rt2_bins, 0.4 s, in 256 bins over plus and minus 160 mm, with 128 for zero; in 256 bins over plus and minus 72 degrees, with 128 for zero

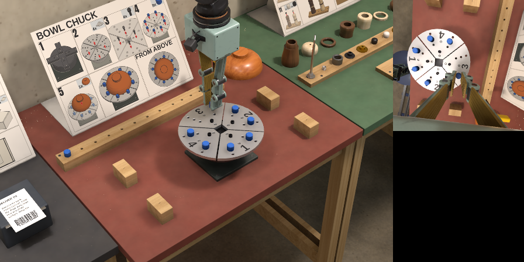R 655 326 135, 0 0 -100, 99 17 0, 17. Camera -531 977 1192, 67 -34 -65, -47 -88 -3

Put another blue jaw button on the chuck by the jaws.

0 127 128 125 128 128 128 239
